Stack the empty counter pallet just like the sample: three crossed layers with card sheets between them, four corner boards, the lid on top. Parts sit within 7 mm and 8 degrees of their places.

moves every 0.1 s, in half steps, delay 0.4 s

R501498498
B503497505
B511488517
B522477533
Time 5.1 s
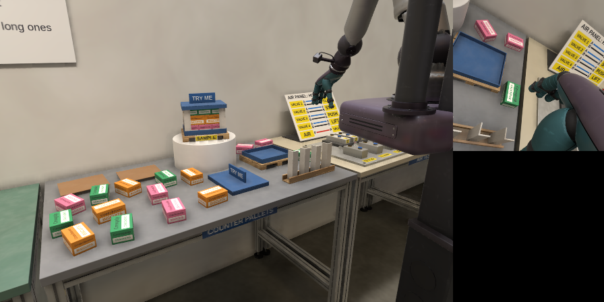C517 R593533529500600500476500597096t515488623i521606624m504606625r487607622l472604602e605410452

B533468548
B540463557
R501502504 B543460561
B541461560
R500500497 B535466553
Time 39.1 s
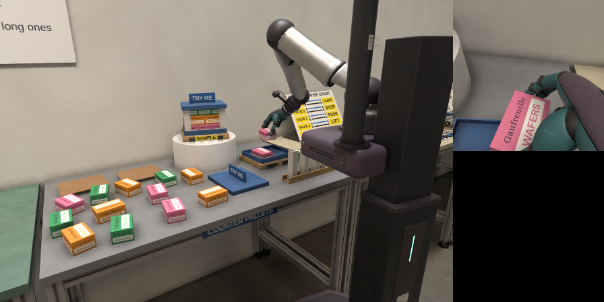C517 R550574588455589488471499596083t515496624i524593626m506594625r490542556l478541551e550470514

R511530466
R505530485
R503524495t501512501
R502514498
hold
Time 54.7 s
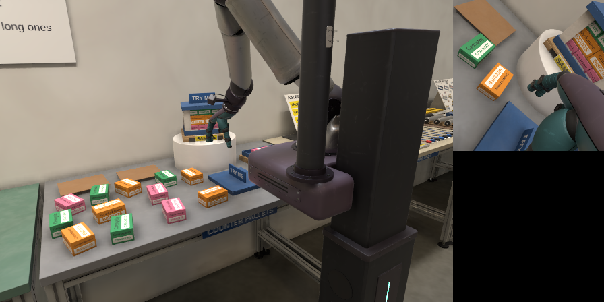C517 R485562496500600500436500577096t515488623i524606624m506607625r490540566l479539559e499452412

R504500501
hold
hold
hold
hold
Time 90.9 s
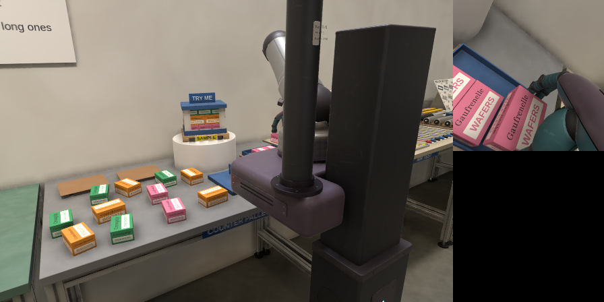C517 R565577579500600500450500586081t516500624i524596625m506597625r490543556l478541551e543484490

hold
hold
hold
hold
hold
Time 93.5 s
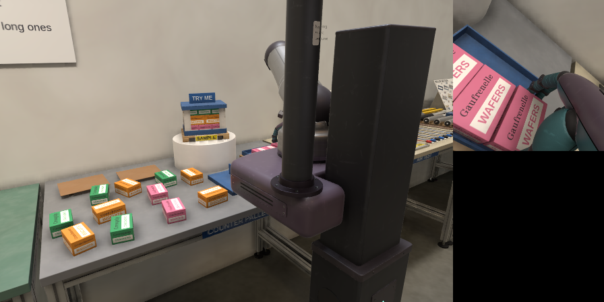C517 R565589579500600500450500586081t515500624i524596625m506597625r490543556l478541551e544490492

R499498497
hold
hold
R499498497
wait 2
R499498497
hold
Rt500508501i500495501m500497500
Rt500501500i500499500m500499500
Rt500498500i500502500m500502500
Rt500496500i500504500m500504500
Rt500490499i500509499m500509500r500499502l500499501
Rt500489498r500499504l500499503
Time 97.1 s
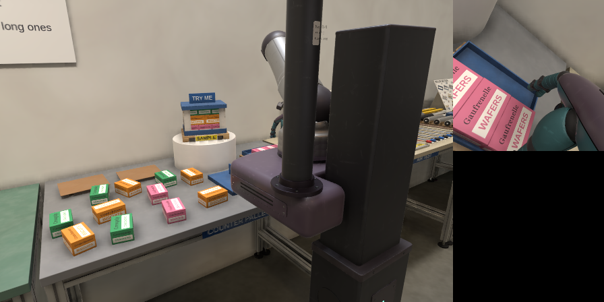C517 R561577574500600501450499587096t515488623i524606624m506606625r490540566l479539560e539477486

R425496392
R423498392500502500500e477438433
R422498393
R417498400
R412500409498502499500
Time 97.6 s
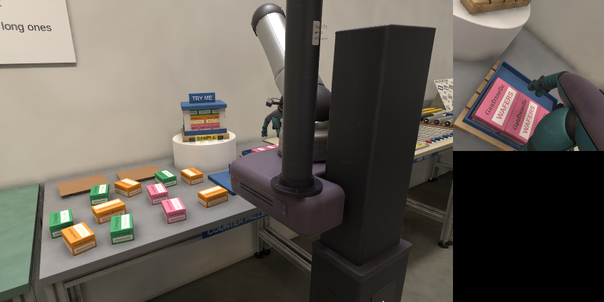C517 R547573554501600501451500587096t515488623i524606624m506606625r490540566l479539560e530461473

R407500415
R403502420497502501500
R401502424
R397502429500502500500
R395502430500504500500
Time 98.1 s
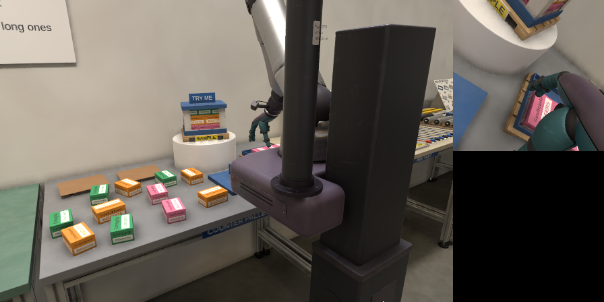C517 R530572535501600501452500588096t515488623i524606624m506606625r490540566l479539560e525451460

R390502430
R393502429
R395502430500502500500
R396504431500502500500e432504432
R393506433
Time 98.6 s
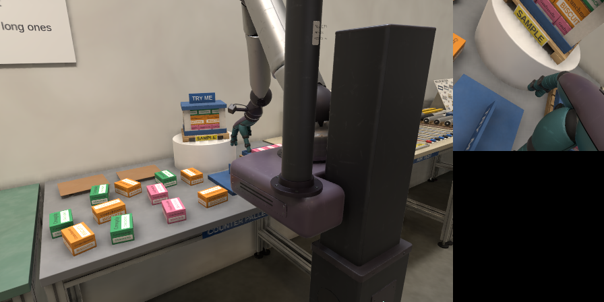C517 R509573520500600500454500589096t515488623i524606624m506606625r490540566l479539560e518447449

R392508437500502500500
R390506441
R390506441500502500500
R391506439500502500500
R390506441
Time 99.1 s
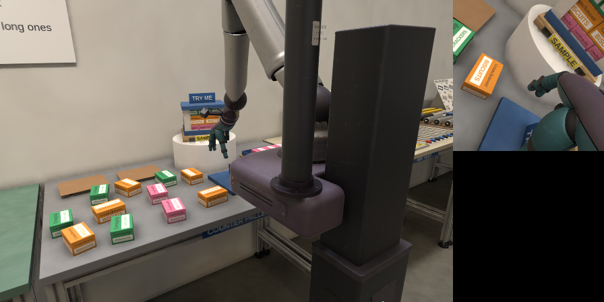C517 R486574507501600500455500589096t515488623i524606624m506606625r490540566l479539560e505448436

R391506444499502502500
R391506444499502502500
R391508444
R393510444500502500500
R400518449
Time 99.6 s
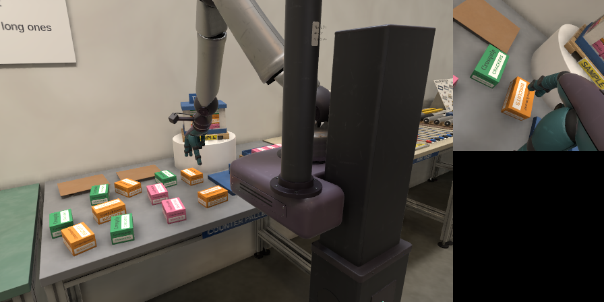C517 R464575496501600500456500590096t515488623i524606624m506606625r490540566l479539560e493452423

R418532458
R439546469
R462550481
R482546491
R493536497
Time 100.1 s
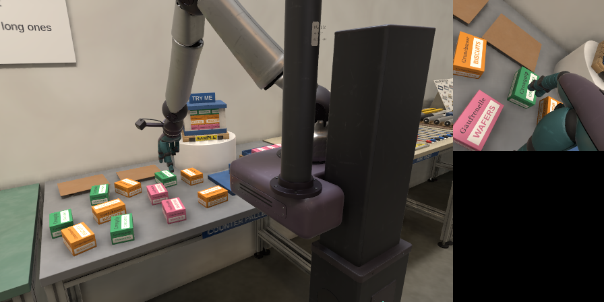C517 R442578485501600500458500591096t515488623i524606624m506606625r490540566l479539560e484459414

R498526499
hold
hold
hold
hold
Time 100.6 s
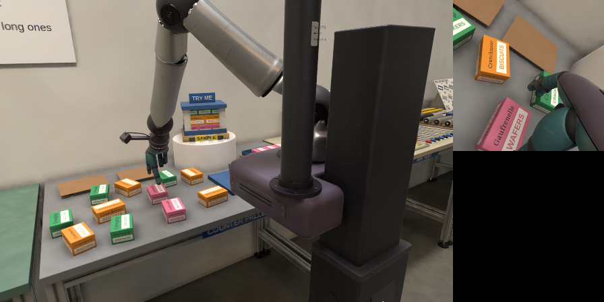C517 R435587482501600500458500591096t515488623i524606624m506606625r490540566l479539560e477467411

hold
R504500500
R506500502
hold
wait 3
R504502500
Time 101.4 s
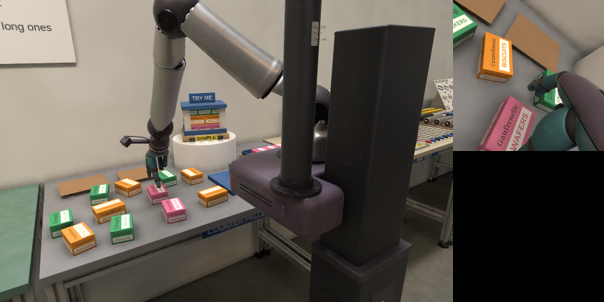C517 R435589483501600500458500591096t515488623i524606624m506606625r490540566l479539560e476468411

R504508500
R504516500
R504520500
R504524500
R506528500501500503500
R507528499
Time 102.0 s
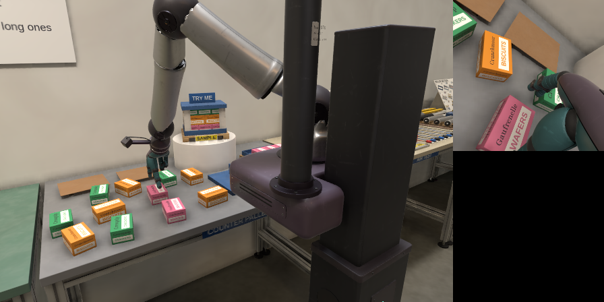C517 R435590483501600500458500591096t515488623i524606624m506606625r490540566l479539560e476469411

R505528498
R505524498
R503518499
hold
R502504501
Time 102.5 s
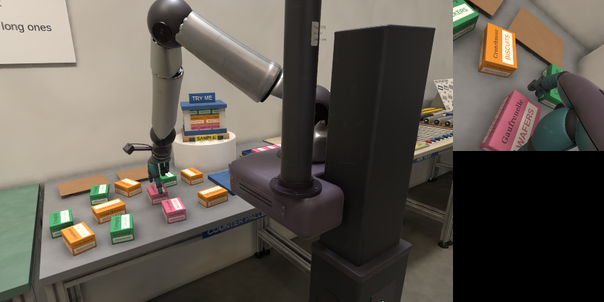C517 R436596483500600500458500591096t515488623i524606624m506606625r490540566l479539560e472474410

hold
hold
hold
Rt500508502i500492502m500495500
Ri500491502
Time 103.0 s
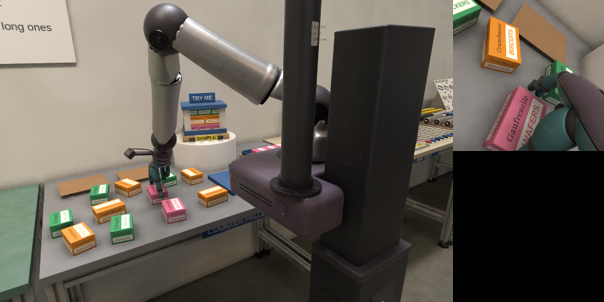C517 R436598483500600500457500591096t515488623i524606624m506606625r490540566l479539560e471476410

Ri500493501m500495500
Rt500499500i500496500m500495500
Rt500497500i500502500m500495500
Rm500495500
Rm500495500
Rm500495500
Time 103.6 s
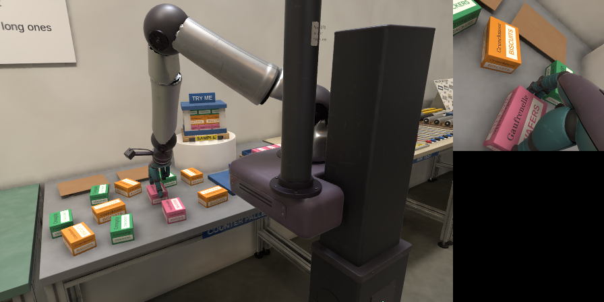C517 R436598483500600500457500591090t515494624i524598626m506600625r490540566l479539560e471476410

Rm500495500
Rt500502501m500499500
Rt500508502i500498501m500498500r500500499l500500499
Rt500512503i500495501m500496500r500500497l501500497
Rt500512502m500494500
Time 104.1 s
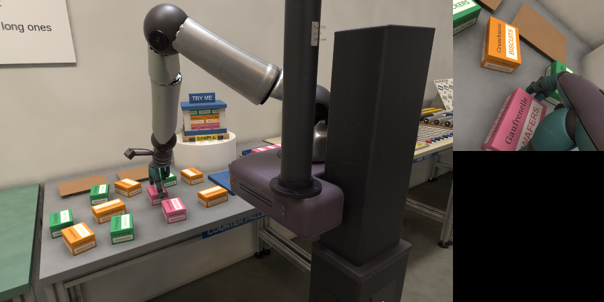C517 R436598483500600500457500591091t515491624i524601626m506593625r490540566l479539560e471476410

Rt500509502r500500497l501501497
Rm500492500r500500497l501500497
R503496499t499508501i500498500l500500498
R503490499r500500497l500500498
R503480499
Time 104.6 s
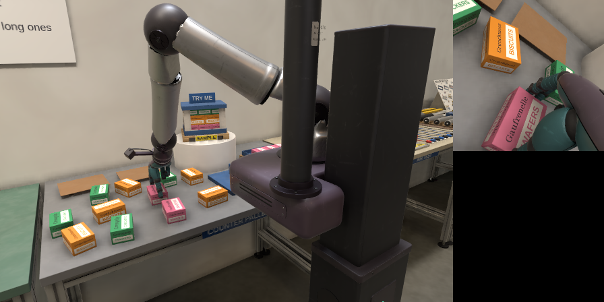C517 R436598483500600500457500591085t516496625i524596627m506594625r490540563l479539557e471476410

R503468499t499509501i500498500m500491499r500501497l500501498
R503452499
R503434499
R512418503r500501498l500501498
R532410511
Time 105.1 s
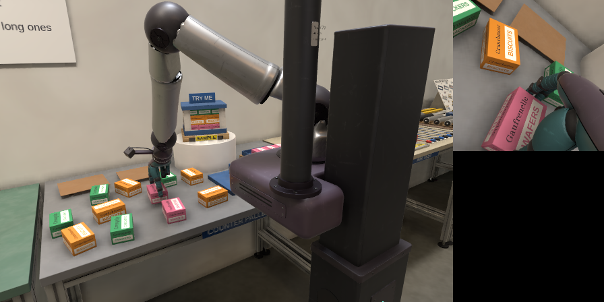C517 R436596483500600500457499591084t515496625i524595626m506594625r490541559l479540553e472474410

R558418521500504500500
R582434531500512500500t500509502r500501499
R599456538498520499500
R610472542498526499500
R616484544500532500500
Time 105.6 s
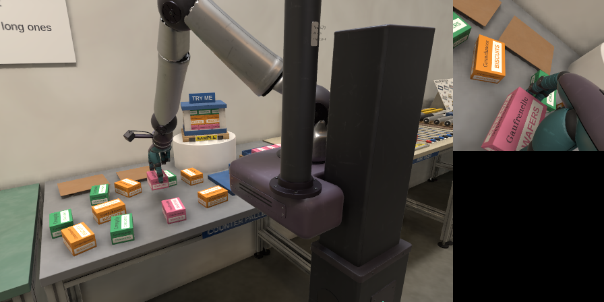C517 R439581484499600501458499591084t515496625i524595626m506593625r490542556l478541551e482461412

R620492546500536500500
R618496545500538500500
R613498547500542500500
R609500550500544500500
R606500553501544498500
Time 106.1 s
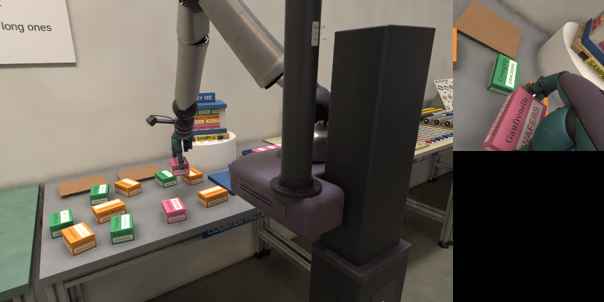C517 R461575492500600500475500597084t515495625i524595626m506593625r490543556l478541551e489455414

R603498554501544498500e499506536
R601496555500544500500
R597496554500546500500
R592498554500546500500
R590500555501544498500
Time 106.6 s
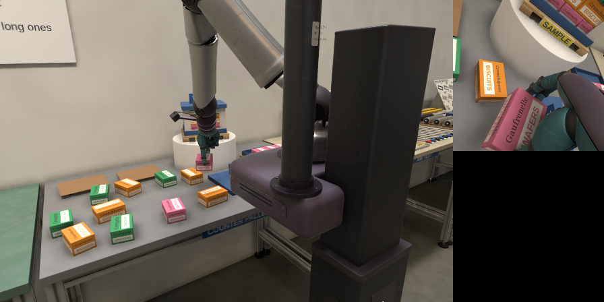C517 R484575503500600500507500600084t515495625i524595626m506593625r490543556l478541551e489455419

R590500555501544498500
R591498558500544500500
R594498561500544500500
R598498563500544500500
R597498565501544498500
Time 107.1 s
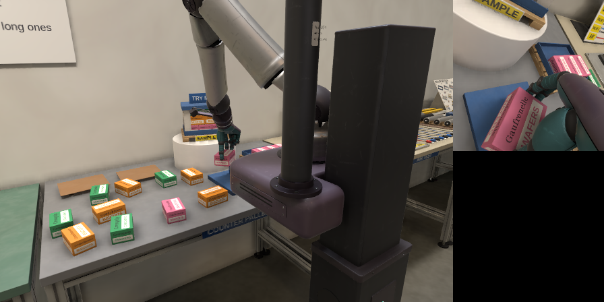C517 R501575513500600500535500594084t515495625i524595626m506593625r490543556l478541551e489457429

R598498567500544500500
R599500570500544500500
R603500571500542500500
R603500571501540498500
R600498568503536499500
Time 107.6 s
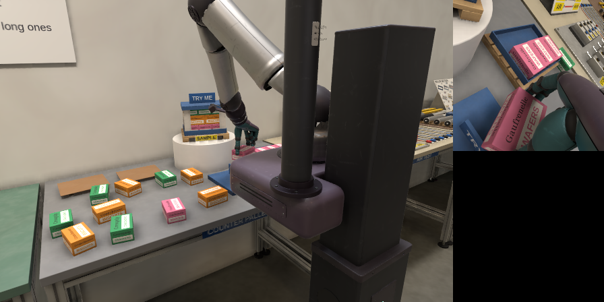C517 R520575526500600500562500579084t515495625i524595626m506593625r490543556l478541551e492460442

R597500565502532501500t499508501i500498501
R587508558502524501500
R573524549500518500500
R552536536
R530542521500506500500
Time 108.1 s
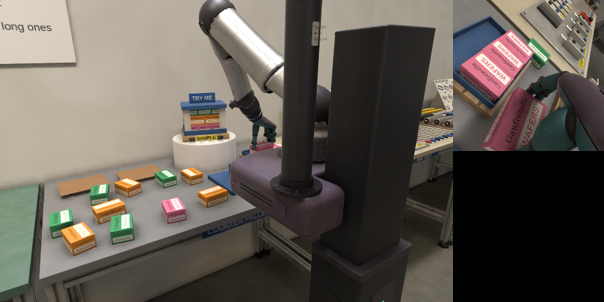C517 R540575540500600500581500559084t515495625i524595626m506593625r490543556l478541551e497466458

R512540509e502528527
R504532501
R501520498
R501510498
hold
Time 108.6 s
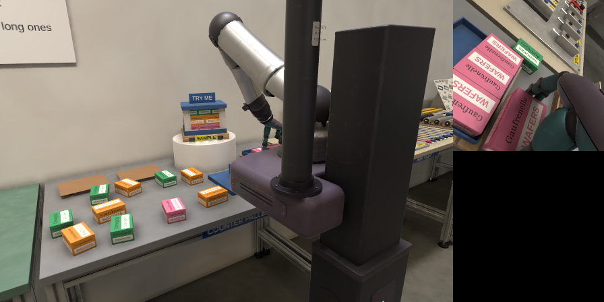C517 R550583547500600500585500552084t515495625i524594627m506593625r490543556l478541551e501473468

hold
hold
hold
hold
R501498498
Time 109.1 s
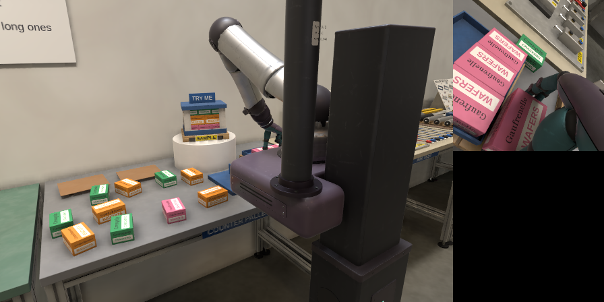C517 R550585547500600500585500552084t515495625i524594627m506593625r490543556l478541551e501474469

R499498497
hold
hold
Rt501509502i499498500m500492500
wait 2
R502498501504500500500
R499498502506500500500
R498498506508500501500
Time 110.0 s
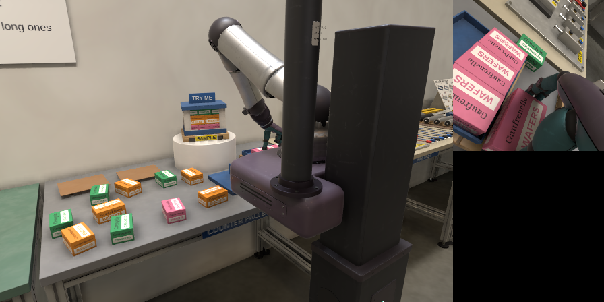C517 R550585547500600500585500552084t515495625i523594627m506593625r490543556l478541551e501474469

R498498506t499509501i500498500m501492500
R497498507504500500500
R498498506
hold
R499498502
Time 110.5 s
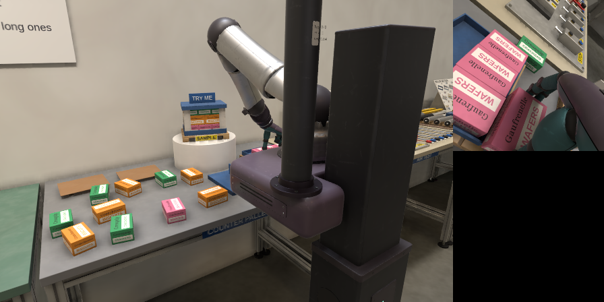C517 R549585547500600503585498552084t516495625i523594627m506593625r490543556l478541551e500475469

hold
hold
hold
R505498498
R512498496500502500500
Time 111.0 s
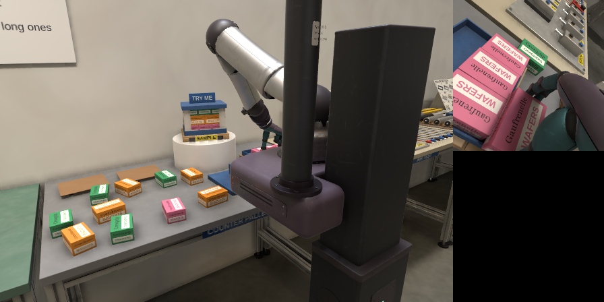C517 R549585549500600504585497552083t515495625i523594626m506593625r490543556l478541551e499476469

R522498500
R532498506
R545498518
R555498529
R565498537
R571498539
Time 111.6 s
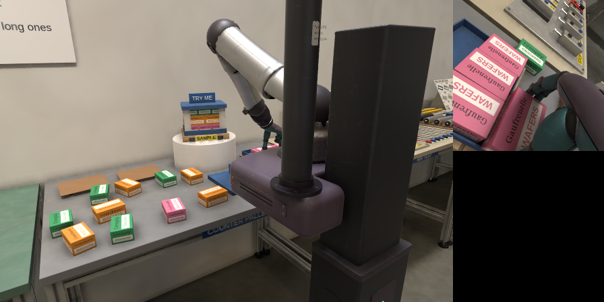C517 R551585549501600504586497551083t515495625i523594626m506593625r490543556l478541551e500475470

R571498539
R565500537
R558500532
R549498528
R537498521
